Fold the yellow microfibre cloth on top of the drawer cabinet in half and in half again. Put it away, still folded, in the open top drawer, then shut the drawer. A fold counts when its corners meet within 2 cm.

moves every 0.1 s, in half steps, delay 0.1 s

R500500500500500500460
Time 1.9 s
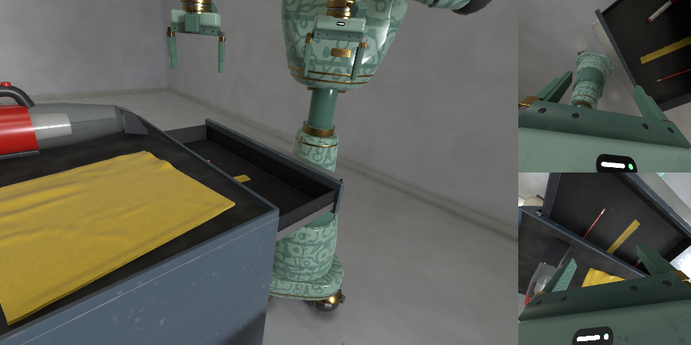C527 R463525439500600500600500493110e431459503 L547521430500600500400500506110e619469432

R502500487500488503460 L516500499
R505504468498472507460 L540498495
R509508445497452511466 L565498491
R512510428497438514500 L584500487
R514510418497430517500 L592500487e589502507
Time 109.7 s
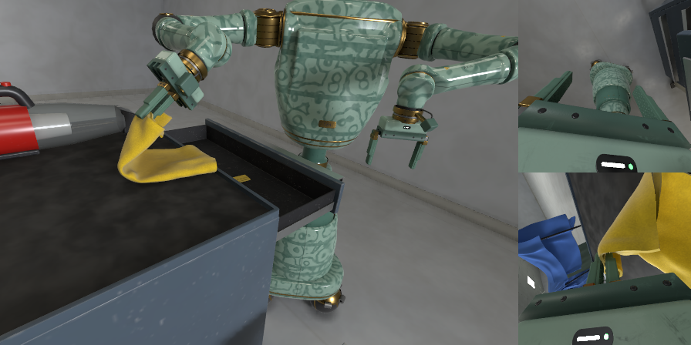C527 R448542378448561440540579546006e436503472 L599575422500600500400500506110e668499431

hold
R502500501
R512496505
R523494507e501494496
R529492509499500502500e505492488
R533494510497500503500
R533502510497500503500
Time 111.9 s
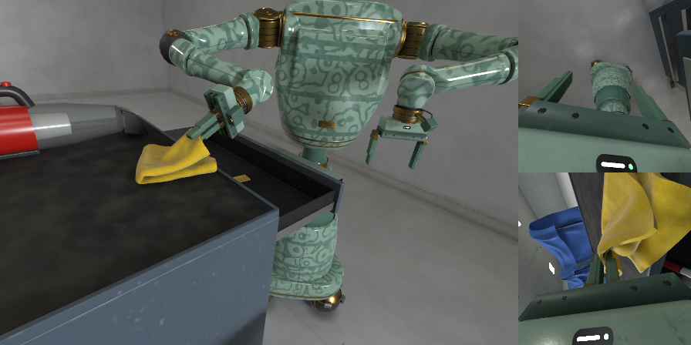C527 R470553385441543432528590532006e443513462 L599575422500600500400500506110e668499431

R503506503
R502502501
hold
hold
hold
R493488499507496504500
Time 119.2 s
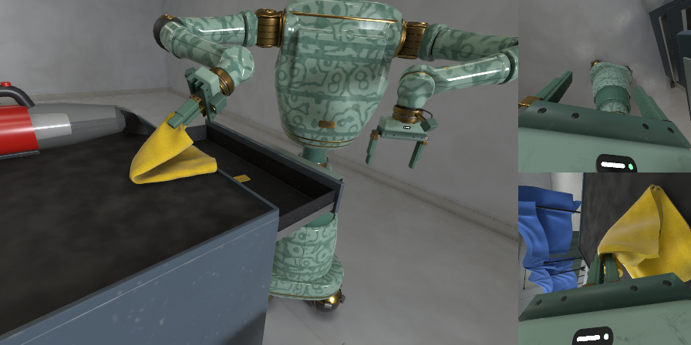C527 R461547385444552435503579562006e438504469 L599575422500600500400500506110e668499431

R520512517486504501500e507510492
R518514519486506501500
R517512517483506501500
R517512514483506501500
R515512513484504500500
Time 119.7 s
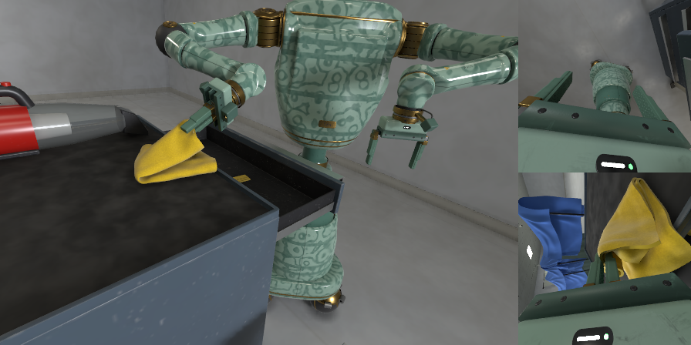C527 R465551390441544432504586552006e439508467 L599575422500600500400500506110e668499431

R514510512487504499500
R508506509492502501500
hold
hold
R500498500
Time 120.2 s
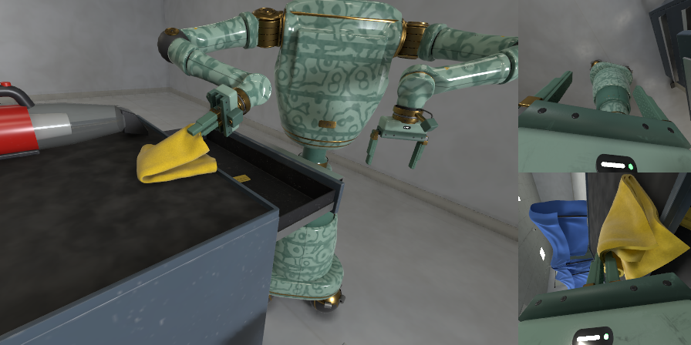C527 R468553392440537430505590543006e441512466 L599575422500600500400500506110e668499431

hold
R501500498498502499500
R501506496493504496500
R502508491490504494500
R505508486490504494500
R506504481491502495500
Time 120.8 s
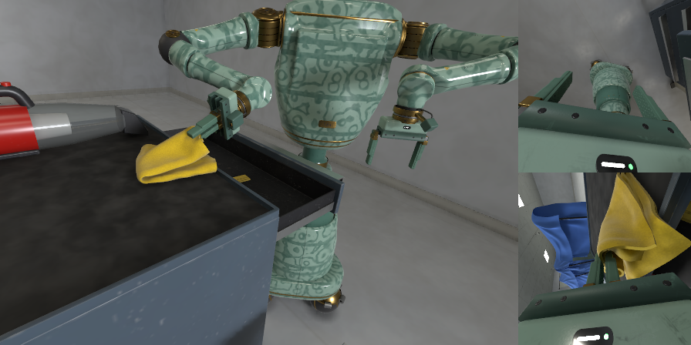C527 R468554391439536430508591540006e442513465 L599575422500600500400500506110e668499431

R504502480493502496500
R506502478495502496500
R504500477495502496500
R504500477495502496500
R506500478495502496500
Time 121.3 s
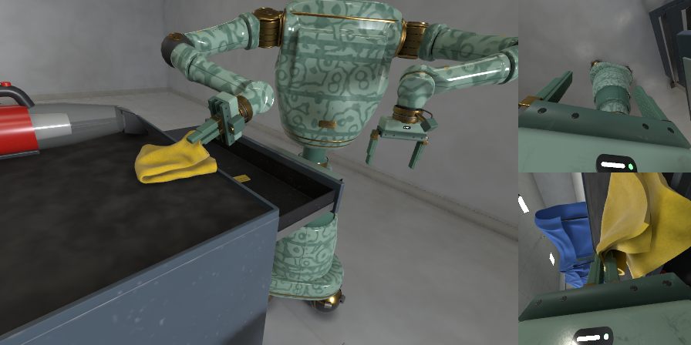C527 R470555384439535429513593534005e444515462 L599575422500600500400500506110e668499431

R503500484
R501500493497500500500
hold
hold
R502498501
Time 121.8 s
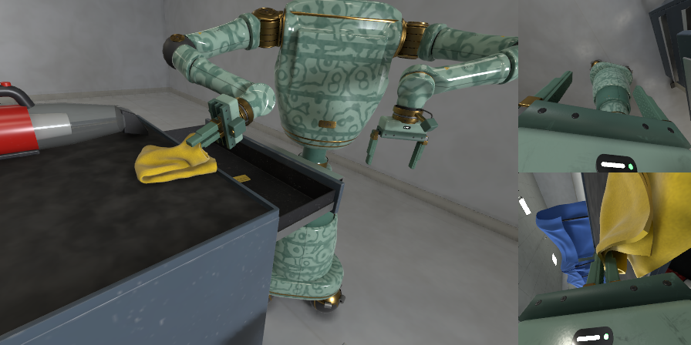C527 R470555382438534429514594532005e446516460 L599575422500600500400500506110e668499431

R502500501498500499500
R503506505497502497500
R504510511494502498500
R504512514494502498500e503506500
R504512514494502498500
R504510511494502498500
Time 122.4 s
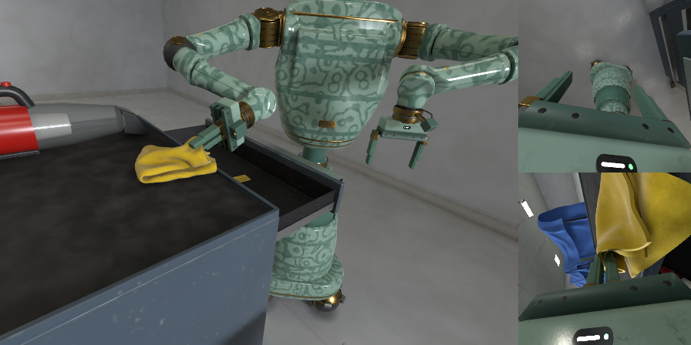C527 R471558384438532428516594529005e446517460 L599575422500600500400500506110e668499431

R504510511496502499500
R504508511496502499500
R504506511
hold
hold
